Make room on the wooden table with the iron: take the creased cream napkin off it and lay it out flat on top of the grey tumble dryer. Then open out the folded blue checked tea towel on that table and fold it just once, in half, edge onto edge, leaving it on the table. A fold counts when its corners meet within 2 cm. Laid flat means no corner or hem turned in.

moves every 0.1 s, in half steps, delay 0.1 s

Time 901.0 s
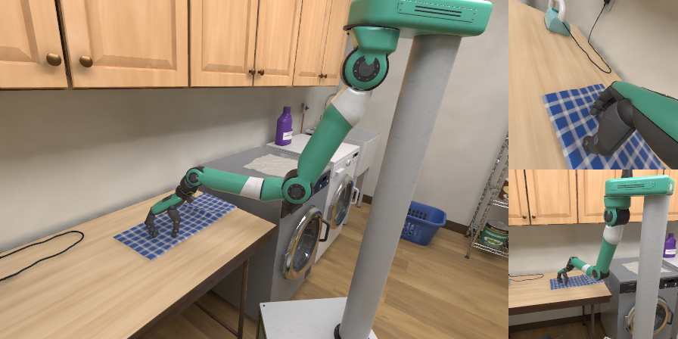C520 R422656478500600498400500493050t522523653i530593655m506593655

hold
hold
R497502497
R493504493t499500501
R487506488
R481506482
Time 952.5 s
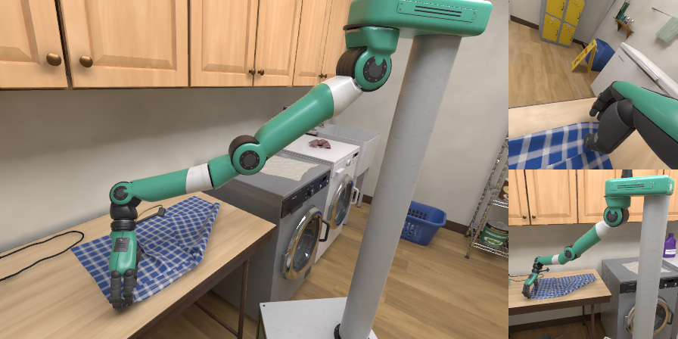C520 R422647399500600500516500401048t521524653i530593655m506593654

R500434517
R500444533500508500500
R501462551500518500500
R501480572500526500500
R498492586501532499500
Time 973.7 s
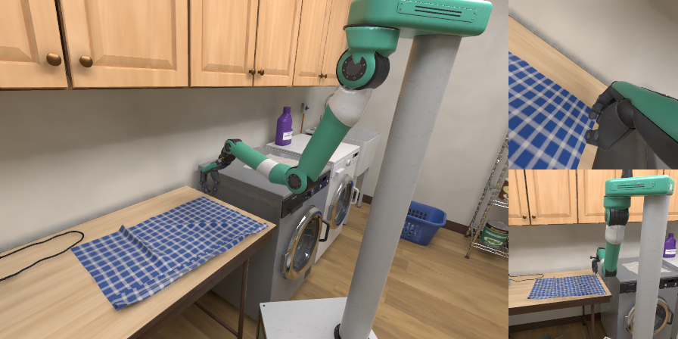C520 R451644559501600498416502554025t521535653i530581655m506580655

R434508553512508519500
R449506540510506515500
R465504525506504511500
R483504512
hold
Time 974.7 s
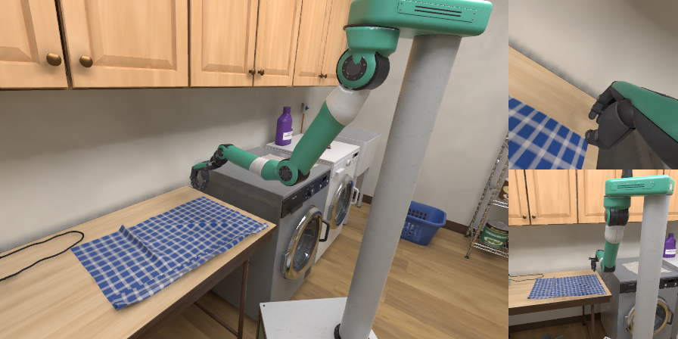C520 R438647570489599505420488558025t521535653i530581655m506580655

R500536506
R502532504
R503526503
R501520501
R500510500
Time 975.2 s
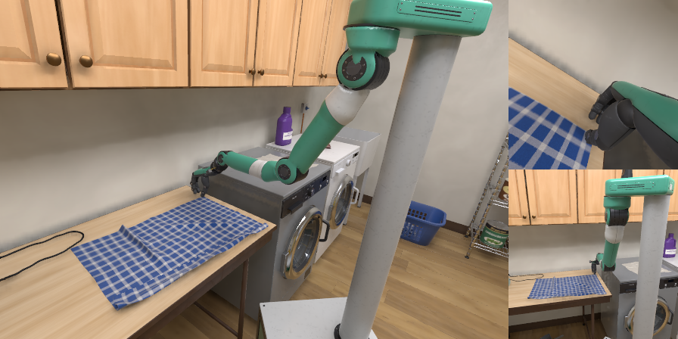C520 R439655571489599505420488558025t521535653i530581655m506580655

hold
hold
R500502500
R500504500
R500506500
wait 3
R497506503
R490506513
R486504520
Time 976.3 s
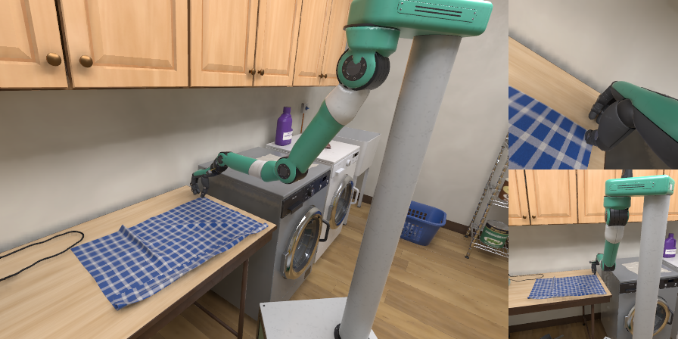C520 R438656572489599505420488558025t521535653i530581655m506580655

R486504520
R485504522t500500501
R487502523
R487502523
R485502522
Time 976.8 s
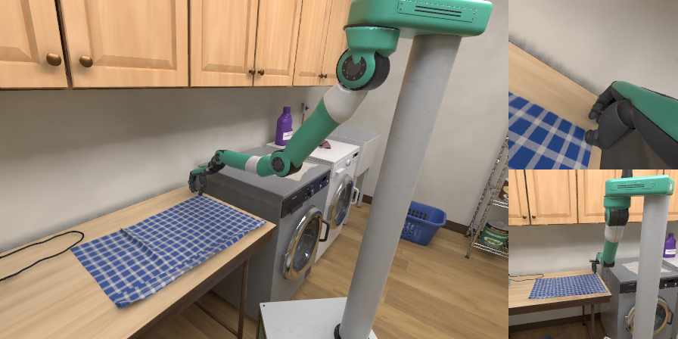C520 R434655578489599504420489558025t522535654i530581655m506580655

R485502522
R486502520t499501499
R491502516
Rt499501499
hold
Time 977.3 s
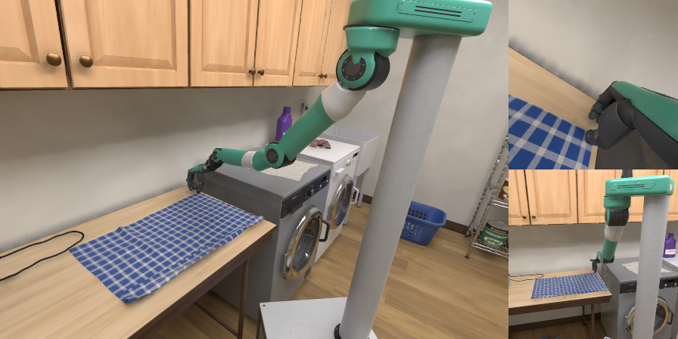C520 R431655583489599504420489558025t522535653i530581655m506580655

hold
R500482500
R499464499
R501450490
R505446477
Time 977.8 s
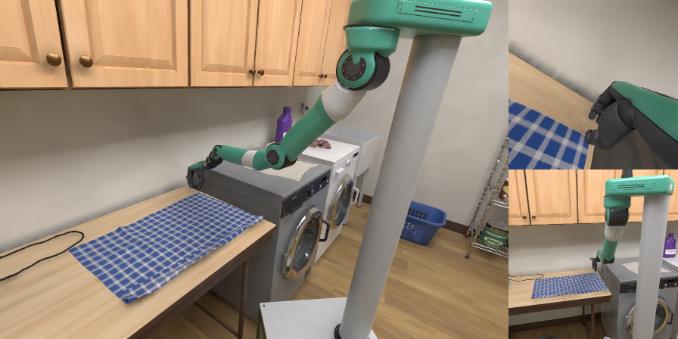C520 R431649582489599505420488558024t521536653i530581655m506580655

R507450457500490497500
R511464436498482493500
R513472425497478492500
R515472420497478492500
R513472419498480493500
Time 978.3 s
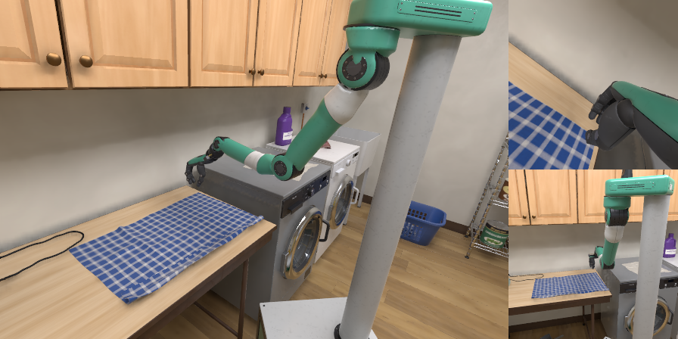C520 R434638565493600503411493545024t521536653i530581655m506580655

R513474419498480493500
R512474420496480493500
R512476426496482493500
R510482443497486494500
R506488462498490496500
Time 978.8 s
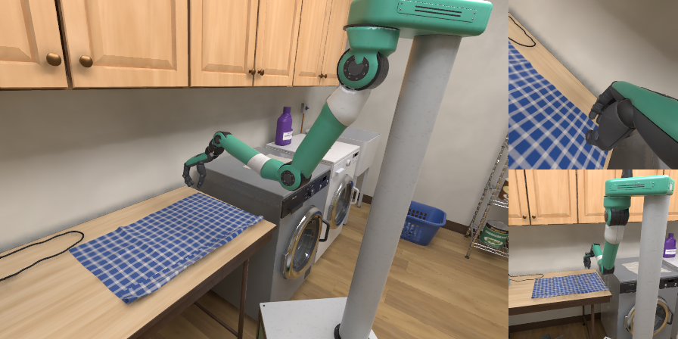C520 R437631544498600501405498530024t521536653i530581655m506580655

R504494482
R500498494499498499500
hold
hold
R511502497500492500500t500497500i500503500m500503500
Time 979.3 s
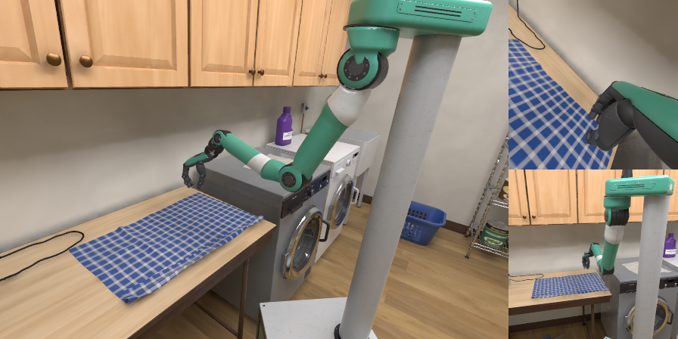C520 R438630542499600501404499528024t521536653i530581655m506580655

R525506494500484500500t500491500i500508500m500509500
R539508490500476500500t500486500i500513500m500514500
R546510489500468500500t500483500i500516500m500517500
R551512487499466499500t500484500i500516500m500516500
R551512487499466499500m500510500
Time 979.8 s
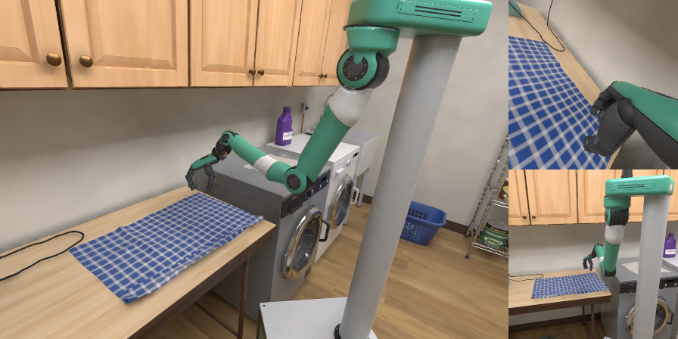C520 R449633539499600501400499504061t521517653i530599655m506600655

R551510487499466499500
R549510486499466499500
R549512489499466499500
R551512487499466499500
R551512487499466499500
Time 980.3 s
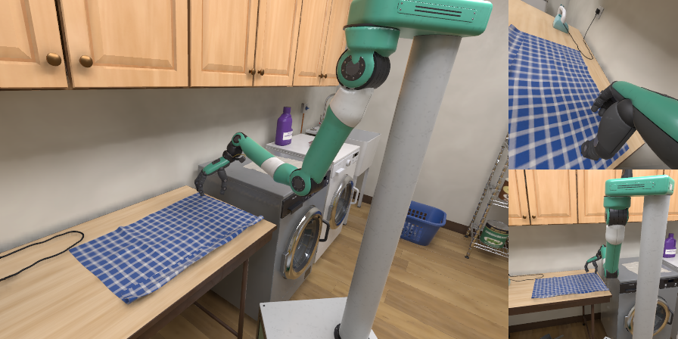C520 R463636535499600500404499471072t521512653i530604655m506604655

R551512487500468497500
R548512487500468497500
R545512487499466499500
R543514486499466499500
R548520484501468499500
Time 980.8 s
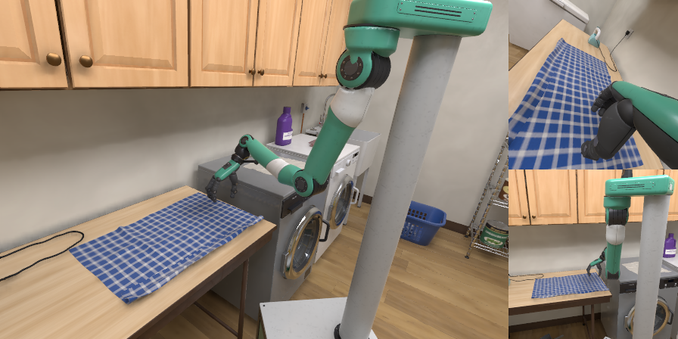C520 R476639531498600500419499442072t521512653i530604655m506604655

R560530477501470499500
R570538470500470500500
R571544468500470500500
R566546468500472500500
R549544475500482500500
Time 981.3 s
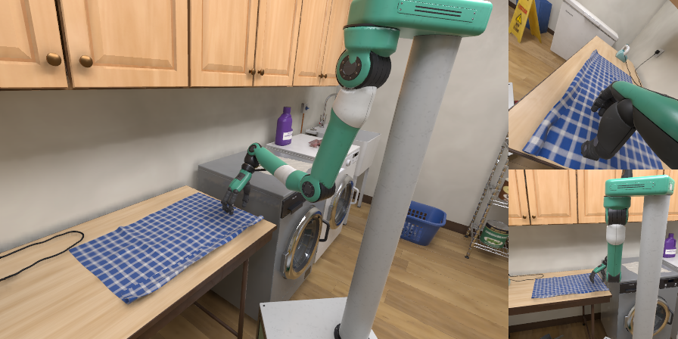C520 R494650523497600501439499421072t521512653i530604655m506604655

R532538481
R525526482
R526516481
R529508481
R531502479
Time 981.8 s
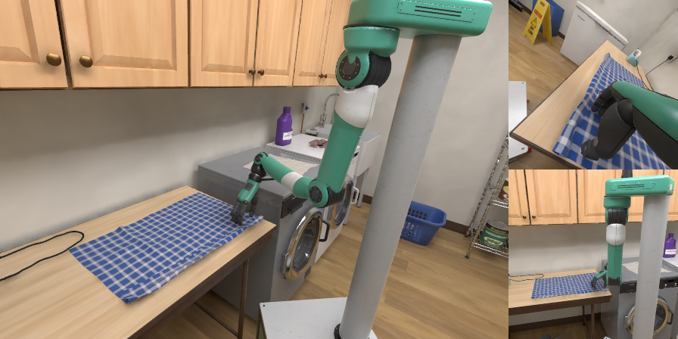C520 R502656517497600501441499419072t520512653i530604655m506604655

R532502478t501500500
R532502478
R532502475t502500500
R533502476
R533502476
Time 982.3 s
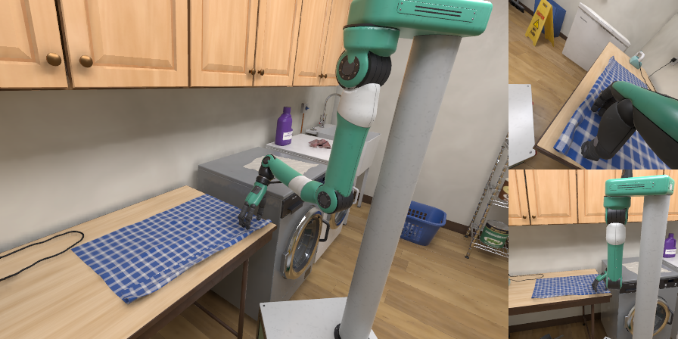C520 R511656511497600501441499419072t521512653i530604655m506604655

R532502478
R532502478
R531500479t501500501
R521488484
R505472489
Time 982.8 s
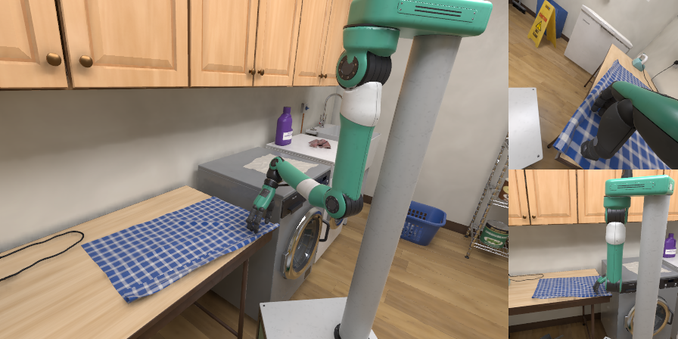C520 R518655505497600501441499419072t522512654i530604655m506604655

R478458488
R456452483
R437460474t499500499
R424472464
R418480458
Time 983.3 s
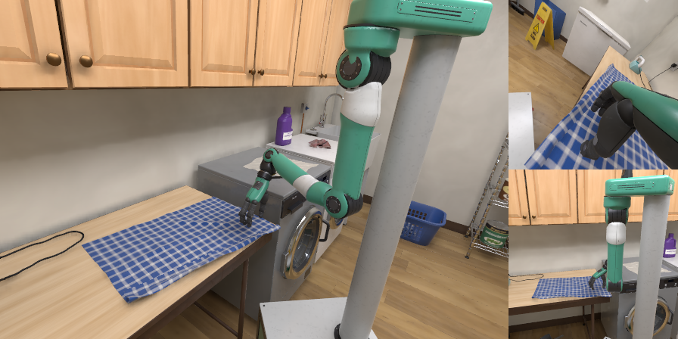C520 R505645499498600501441500419072t521512653i530604655m506604655

R417482457
R415484459
R415484459
R418484458
R424486461
